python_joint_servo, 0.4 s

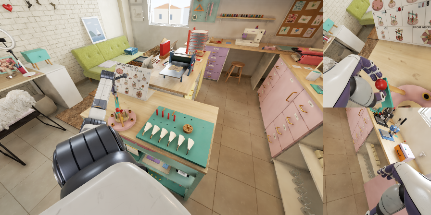R joints 102 40 -82 118 -112 102 -90, 514 -137 423, 0 0 -100, 96 -29 0, 96, tips 15 -12 123, 21 106 124, 4 106 125, -13 107 122, -28 104 102. L joints -4 51 52 72 16 -78 30, 288 842 202, 0 0 -100, -15 -99 0, 29, tips 15 -25 124, 23 -69 125, 6 -69 125, -10 -42 62, -22 -40 56. Torso joints 821. Head 51 42. Camera 103 65 720, 47 58 -67, 77 -63 0
right.servo_j([1.778, 0.695, -1.431, 2.063, -1.957, 1.777, -1.565])
right.gripper.move(0.096)
right.move_thumb(0.015, -0.012, 0.123)
right.move_index(0.021, 0.106, 0.124)
right.move_middle(0.004, 0.106, 0.125)
right.move_ring(-0.013, 0.107, 0.122)
right.move_little(-0.028, 0.104, 0.102)
left.servo_j([-0.066, 0.896, 0.915, 1.248, 0.276, -1.370, 0.525])
left.gripper.move(0.029)
left.move_thumb(0.015, -0.025, 0.124)
left.move_index(0.023, -0.069, 0.125)
left.move_middle(0.006, -0.069, 0.125)
left.move_ring(-0.010, -0.042, 0.062)
left.move_little(-0.022, -0.040, 0.056)
torso.move(0.821)
head.move(0.886, 0.733)

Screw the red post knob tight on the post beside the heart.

left.servo_j([0.343, 0.951, 0.599, 0.959, -0.159, -1.691, 1.283])
left.move_index(0.023, -0.068, 0.126)
left.move_ring(-0.010, -0.041, 0.065)
left.move_little(-0.022, -0.040, 0.058)
